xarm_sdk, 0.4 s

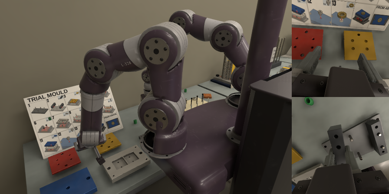R 424 -13 117, 1 -1 -100, -31 -95 1, 26. L 423 315 95, 70 -10 -71, -14 -99 0, 94. Base. Camera -285 451 644, 77 -47 -44, -54 -84 -5
right.set_servo_cartesian([423.6, -13.0, 117.4, 179.7, -0.5, -18.3])
right.set_gripper_position(231)
left.set_servo_cartesian([422.7, 314.9, 95.3, -180.0, -45.0, -8.3])
left.set_gripper_position(850)
base.move(0.0, 0.0, 0.0)

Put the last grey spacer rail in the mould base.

right.set_servo_cartesian([380.1, 22.0, 116.5, 179.5, -0.2, -3.3])
right.set_gripper_position(113)
left.set_servo_cartesian([422.6, 315.0, 95.4, -180.0, -45.0, -8.3])
base.move(0.1, 0.0, 0.0)
